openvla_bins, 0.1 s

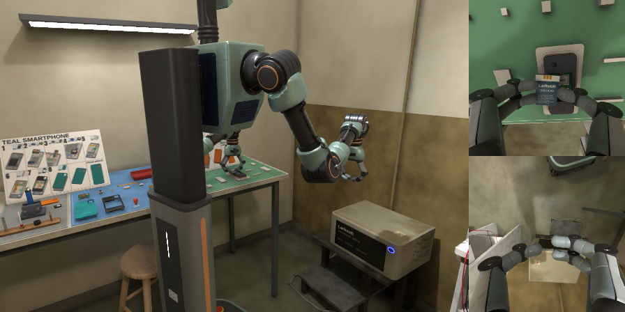R 464 98 1124, 3 96 27, -62 -20 76, 13, tips 0 -15 130, 12 14 130, -12 15 131. L -7 81 1467, 1 97 25, 93 -11 36, 27, tips 0 23 129, 12 -21 130, -12 -21 131. Base. Camera 511, -3 -96 -27

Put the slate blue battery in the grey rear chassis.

128 128 128 128 128 128 26 128 128 128 128 128 128 128 128 128 132 128 130 127 121 126 24 128 128 128 128 128 128 128 128 128 128 128 128
